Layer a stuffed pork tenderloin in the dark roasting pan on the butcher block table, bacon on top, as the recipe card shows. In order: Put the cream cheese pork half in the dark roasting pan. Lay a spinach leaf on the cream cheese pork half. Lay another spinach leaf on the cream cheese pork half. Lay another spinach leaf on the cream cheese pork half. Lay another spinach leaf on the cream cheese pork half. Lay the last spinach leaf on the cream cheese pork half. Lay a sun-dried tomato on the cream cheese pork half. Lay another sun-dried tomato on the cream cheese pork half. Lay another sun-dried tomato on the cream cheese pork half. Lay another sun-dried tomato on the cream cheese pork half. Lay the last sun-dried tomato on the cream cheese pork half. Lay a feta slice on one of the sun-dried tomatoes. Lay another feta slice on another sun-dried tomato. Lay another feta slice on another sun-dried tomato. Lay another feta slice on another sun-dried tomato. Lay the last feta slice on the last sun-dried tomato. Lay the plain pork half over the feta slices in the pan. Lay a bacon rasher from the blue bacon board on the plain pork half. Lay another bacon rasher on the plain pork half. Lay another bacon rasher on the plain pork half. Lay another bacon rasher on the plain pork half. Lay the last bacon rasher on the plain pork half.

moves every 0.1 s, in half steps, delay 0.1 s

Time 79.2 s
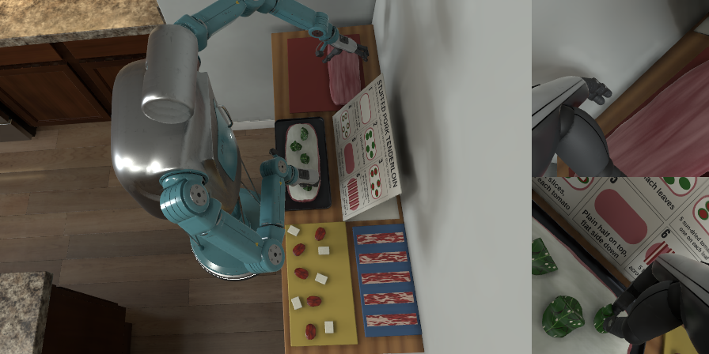C567 R499866389501600500600499506004t515532624i516558626m507544569e466812315 L539859514500600500400500499096t515532611i521375612m504375613e456771514

Rt500492500i499511499m500499504
Rt500497500m499500502
hold
Rm500500501
hold
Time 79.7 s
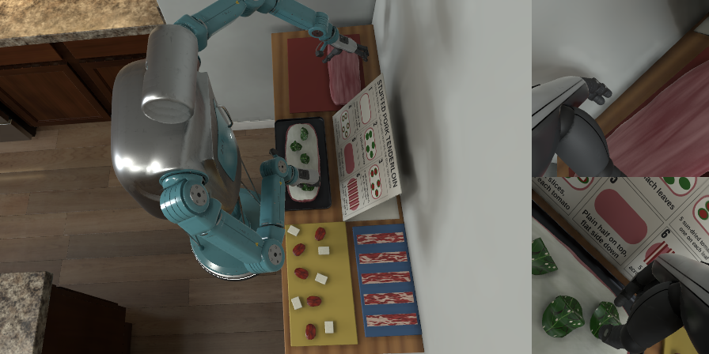C567 R499866389501600500600499506017t515524624i515569625m506544574e466812315 L539859514500600500400500499096t515532611i521375612m504375613e456771514

R502496500
R502480498
R502464492500502500500
R506460468500508500500
R513466442500518500500
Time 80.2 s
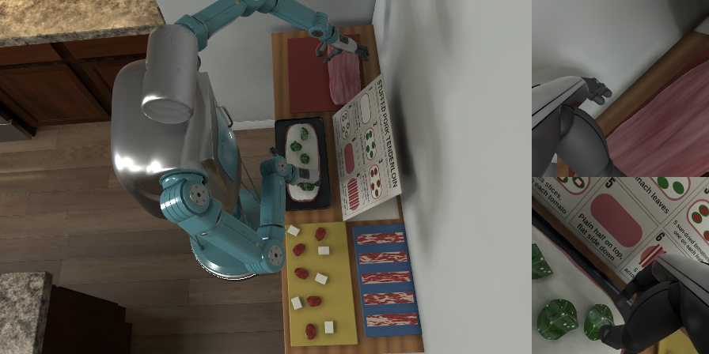C567 R500860388501600500600499504017t515524624i515569625m507543574e467810312 L539859514500600500400500499096t515532611i521375612m504375613e456771514

R517480418500528500500e491480448
R519494404500534500500e485478442
R522506396500536502500
R522512398500534502500
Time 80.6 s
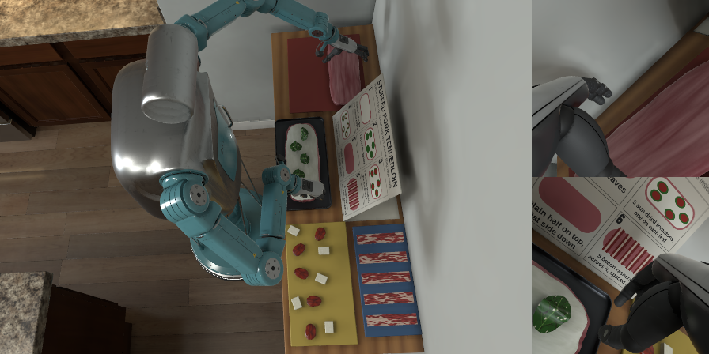C567 R504857370501600500599499483017t515524624i515569625m507543574e463806300 L539859514500600500400500499096t515532611i521375612m504375613e456771514

R521518408498532500500
R517522418498530500500
R513524436500524500500e486488474
R511522452500518500500
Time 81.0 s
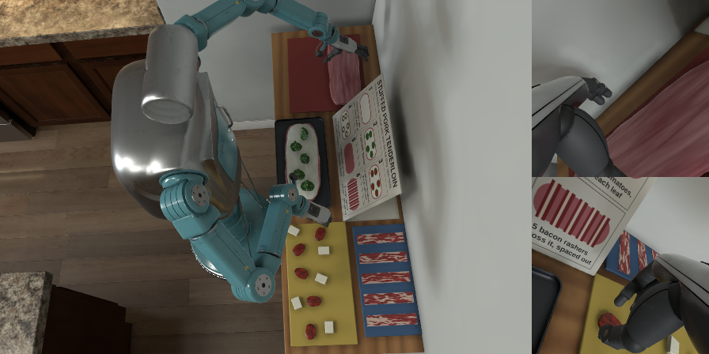C567 R507861351500600500592500462017t515524624i515569625m507543574e458803292 L539859514500600500400500499096t515532611i521375612m504375613e456771514

R506512474
hold
hold
hold
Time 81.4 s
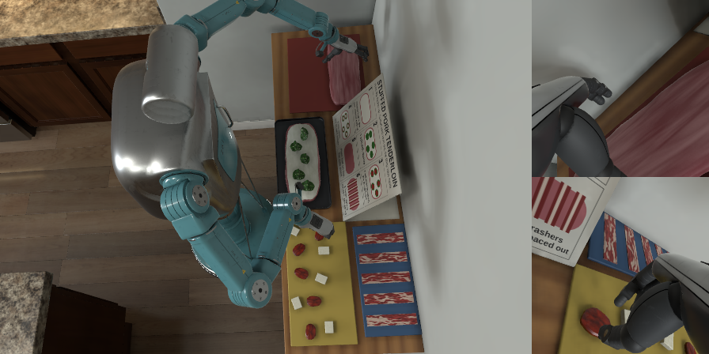C567 R508863347500600500590500456017t515524624i515569625m507543574e458802291 L539859514500600500400500499096t515532611i521375612m504375613e456771514

Rt500499501i500502501
Rt500491502i499511502
Rt500479502i500521502
Rt500473500i500530499
Rt500474497i500523497
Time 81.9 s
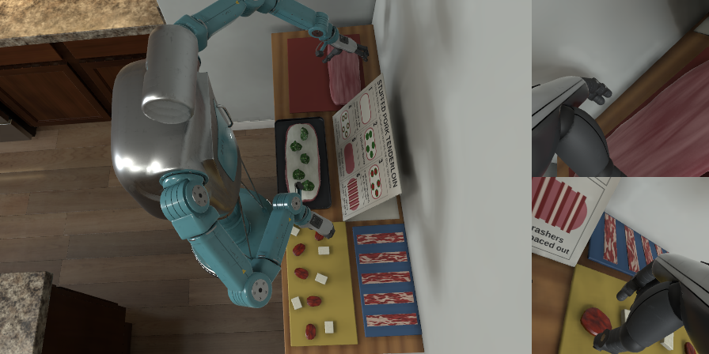C567 R508863347500600500590500456048t515505627i515591627m506543574e458803291 L539859514500600500400500499096t515532611i521375612m504375613e456771514

Rt500483497i500514497
hold
hold
hold
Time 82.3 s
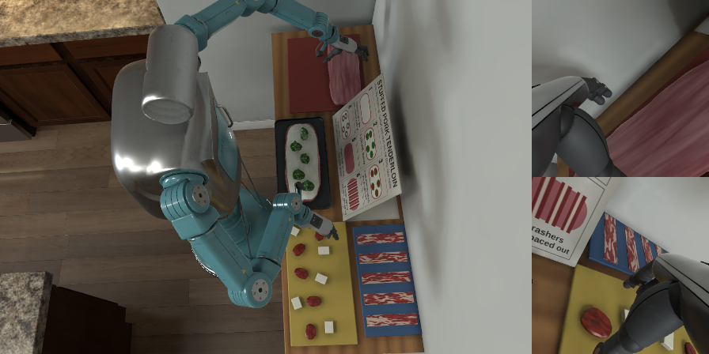C567 R508863347500600500590500456071t515488623i515605624m506543574e458803291 L539859514500600500400500499096t515532611i521375612m504375613e456771514

Rt500508501i500495501
Rt500513502i500489502
Rt500514501i500488501
Ri500493499
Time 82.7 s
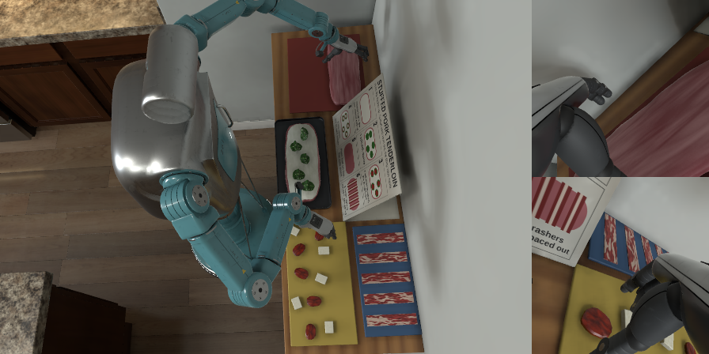C567 R508863347500600500590500456053t515500625i515593627m506543574e458803291 L539859514500600500400500499096t515532611i521375612m504375613e456771514

hold
Rt500502496i500494490
Rt500507491i501489483
Rt501511483i501490484
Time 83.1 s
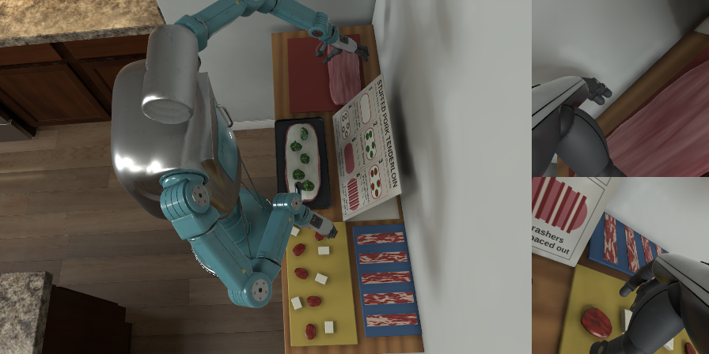C567 R508863347500600500590500456043t515506623i515584621m506543574e458803291 L539859514500600500400500499096t515532611i521375612m504375613e456771514

Rt501510485i500498492
Rt500503492i500497497
Rt500502497
hold
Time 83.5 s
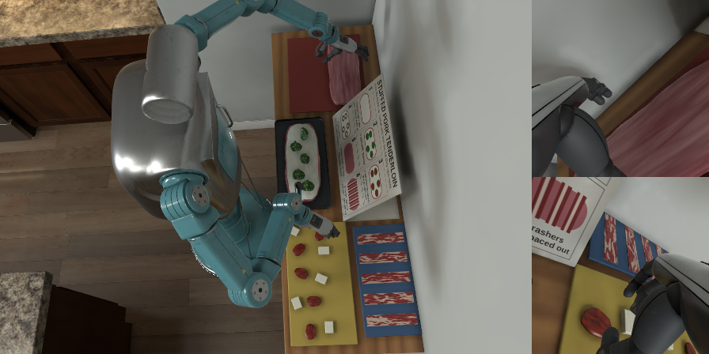C567 R508863347500600500590500456029t516516607i516576608m506543574e458803291 L539859514500600500400500499096t515532611i521375612m504375613e456771514

Rt500505499i501496499m500500498
Rt500501500i500499500m499500500
R500510500i500501500
R500528500500498500500t500499500m500500501
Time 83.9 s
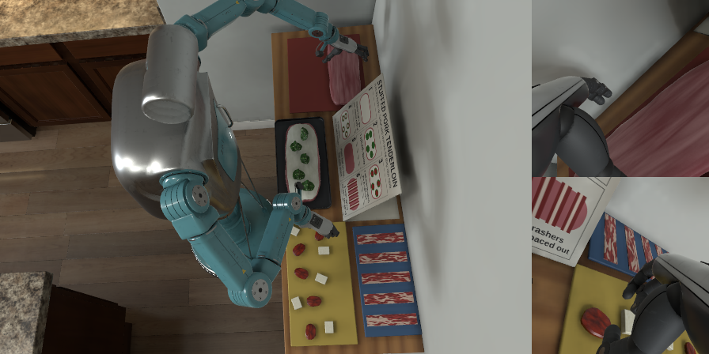C567 R508864347500600500590500456026t516519607i516575607m506543574e458803291 L539859514500600500400500499096t515532611i521375612m504375613e456771514

R500542500500494500500
R500550498500494500500
R502544498
R500534500
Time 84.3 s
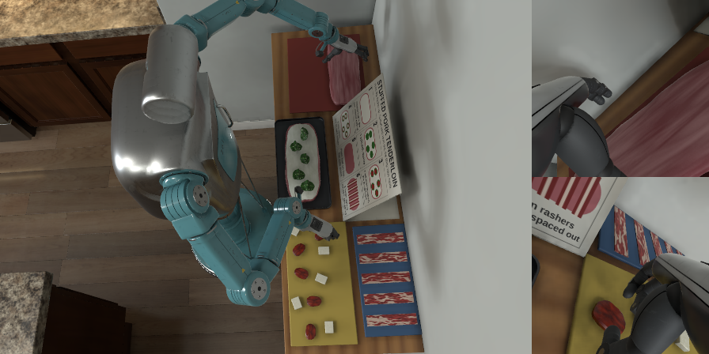C567 R509873346500600500591500459027t516518607i516576607m506543574e456805292 L539859514500600500400500499096t515532611i521375612m504375613e456771514

R500520500
R500508500
R500502500
hold
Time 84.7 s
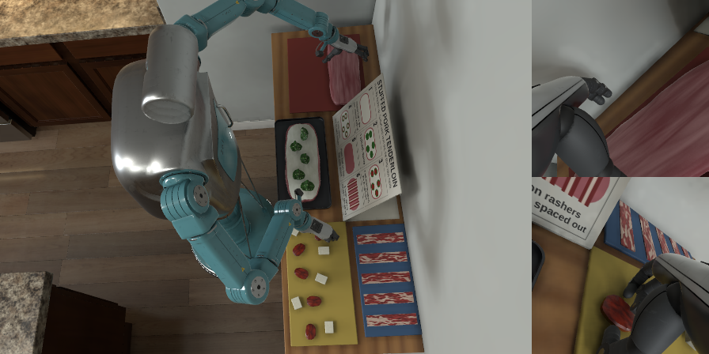C567 R509876347500600500591500459027t516518607i516576607m506543574e455806293 L539859514500600500400500499096t515532611i521375612m504375613e456771514

hold
Rt501505500i501495501
hold
Ri500495500
Ri500495500
Ri500495500
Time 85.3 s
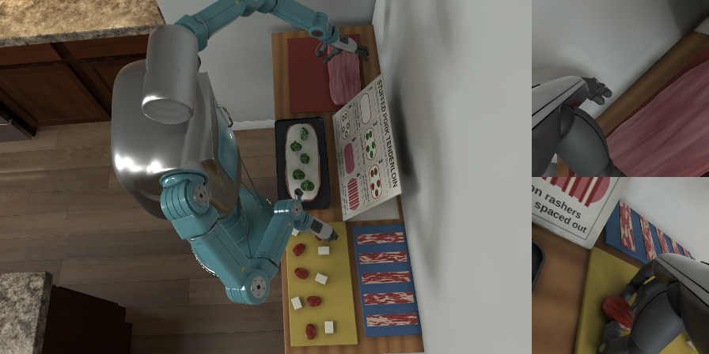C567 R509876347500600500591500459019t517523607i517570608m506543574e455806293 L539859514500600500400500499096t515532611i521375612m504375613e456771514

Rt500501500i501495500
Rt499500499i500499499
Rt500503498i501498498m500500498
Rt500505498i500496498m500500497
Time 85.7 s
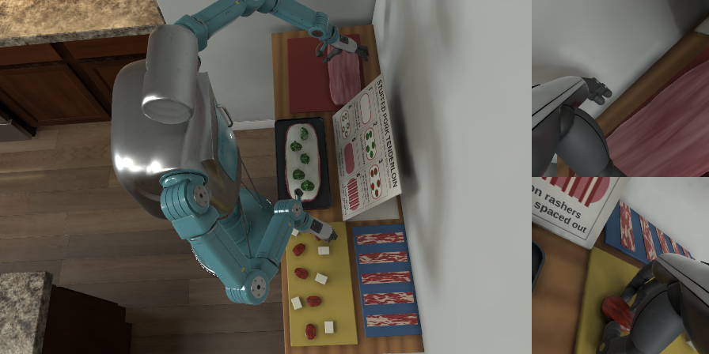C567 R509876347500600500591500459018t517523606i517568608m506543574e455806293 L539859514500600500400500499096t515532611i521375612m504375613e456771514

Rm500500497
R500496500t501505499i501494498m500500497
R500488500m500500497
R502478500t500505499m500500497
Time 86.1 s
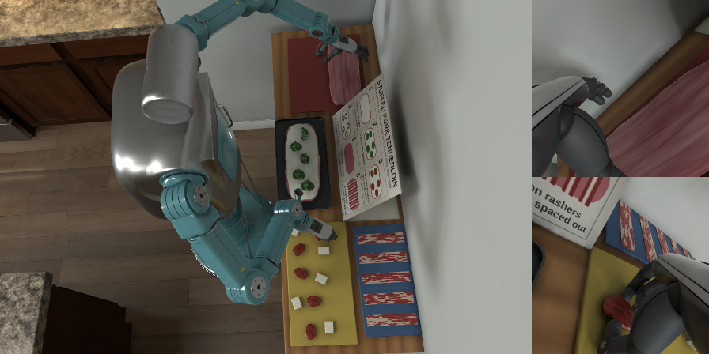C567 R509875347500600500591500459016t517525606i517567607m506544570e455806293 L539859514500600500400500499096t515532611i521375612m504375613e456771514

R500470500m500500497e508486492
R500464502
R500462500t500505498m500500497
R500470500
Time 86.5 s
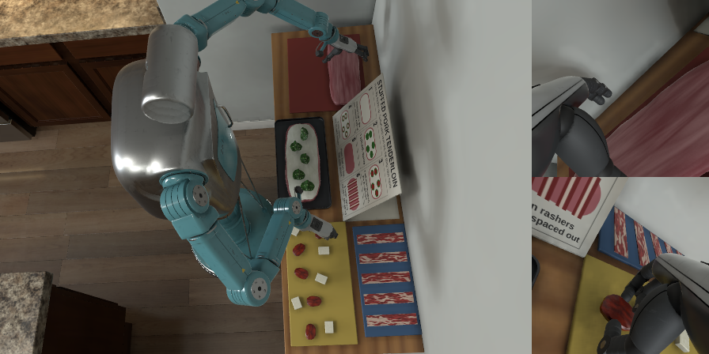C567 R509869347500600500591500459016t517525607i518567607m506544567e457803291 L539859514500600500400500499096t515532611i521375612m504375613e456771514

R500486500m500500497
hold
hold
R498494522500494500500m500501499
